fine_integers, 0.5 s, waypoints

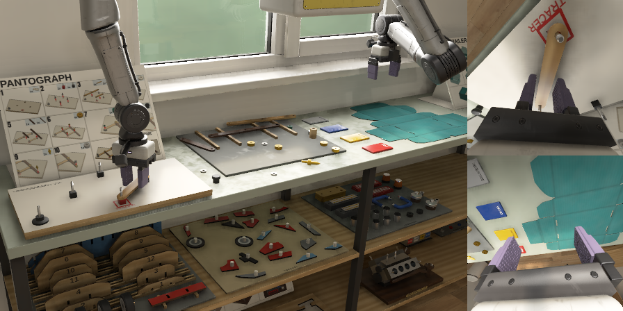R 165 -447 189, 0 0 -100, 0 -100 0, 94. L 2 553 48, -1 0 -100, 72 69 0, 32. Base. Camera -1130 929 600, 80 -47 -38, -50 -87 2
16478,-44677,18934,-31404,-30,46,9400,245,55300,4802,-12323,-28774,6,3178,0,0,0

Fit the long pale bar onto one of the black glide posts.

16477,-44676,18932,-31404,-30,46,9400,2817,49830,9047,-13497,-28783,-980,3178,7,-18,2
